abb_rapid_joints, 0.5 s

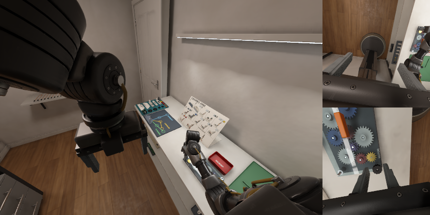R joints 11 10 3 96 28 -110 138, 467 -383 72, 0 0 -100, -18 98 0, 33. L joints 141 4 -93 119 -60 43 -144, 317 -1 536, 0 0 -100, 0 -100 0, 110. Torso joints 935. Base. Head -23 34. Camera 132 -34 799, 76 -32 -57, -39 -92 0
T_ROB_R: MoveAbsJ [11.5,10.3,3.3,95.8,28.4,-110.1,137.5], vmax, fine, tool0;
T_ROB_R: g_MoveTo 33.4;
T_ROB_L: MoveAbsJ [141.2,3.6,-93.3,119.1,-59.6,43.3,-143.6], vmax, fine, tool0;
T_ROB_L: g_MoveTo 110.0;
Set_torso [935.3];
Set_base [0.0,0.0,0.0];
Set_head [-22.8,34.4];

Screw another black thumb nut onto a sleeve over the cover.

T_ROB_R: MoveAbsJ [-2.3,9.1,11.8,111.6,24.8,-113.2,117.1], vmax, fine, tool0;
T_ROB_L: MoveAbsJ [141.2,3.6,-93.2,119.2,-59.6,43.4,-143.6], vmax, fine, tool0;
